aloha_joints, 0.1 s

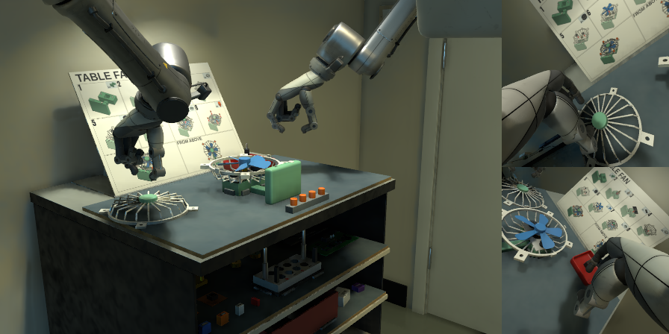R joints 80 57 -122 99 8 -13 93, 647 -195 113, 0 1 -100, 79 61 1, 22, tips 15 24 122, 17 78 123, 7 47 80, -11 44 71. L joints 73 52 -115 106 20 -54 119, 642 209 81, 0 0 -100, -99 -13 0, 29, tips 14 -19 122, 17 -82 123, 7 -47 80, -11 -44 72. Torso joints 837. Camera -245 675 346, 75 -62 -25, -64 -77 -2
[1.277, 0.905, -2.007, 1.847, 0.343, -0.937, 2.078, 0.28, 0.014, -0.019, 0.122, 0.017, -0.082, 0.123, 0.007, -0.047, 0.080, -0.011, -0.044, 0.072, 1.389, 0.992, -2.121, 1.723, 0.147, -0.233, 1.620, 0.22, 0.015, 0.024, 0.122, 0.017, 0.078, 0.123, 0.007, 0.047, 0.080, -0.011, 0.044, 0.071, 0.837]

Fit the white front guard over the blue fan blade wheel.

[1.270, 0.898, -2.005, 1.839, 0.338, -0.936, 2.080, 0.28, 0.014, -0.019, 0.122, 0.017, -0.082, 0.124, 0.007, -0.047, 0.080, -0.011, -0.044, 0.072, 1.389, 0.992, -2.121, 1.722, 0.148, -0.234, 1.620, 0.22, 0.015, 0.024, 0.122, 0.017, 0.078, 0.123, 0.007, 0.047, 0.079, -0.011, 0.044, 0.071, 0.837]
